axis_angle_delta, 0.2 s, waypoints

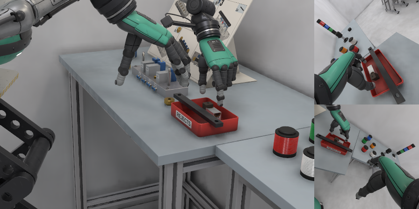R 410 -171 187, 0 0 -100, 99 17 0, 96, tips 15 -12 123, 21 106 124, 4 106 125, -13 107 122, -28 104 102. L 558 67 69, 0 0 -100, -39 92 0, 49, tips 15 -3 124, 15 -91 125, 6 -43 74, -10 -40 66, -22 -39 59. Camera 410 -1021 466, 1 93 -36, 100 -1 2

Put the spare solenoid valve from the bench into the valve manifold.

right position: 0.0 0.0 0.0
left position: -0.3 0.7 1.4; rotation: -0.01 0.00 -1.00 2.5; gripper: 5.1; thumb: 0.0 0.1 0.0; index: 0.0 -0.1 0.0; middle: 0.0 0.0 0.0; ring: 0.0 0.0 0.0; little: 0.1 0.0 0.0
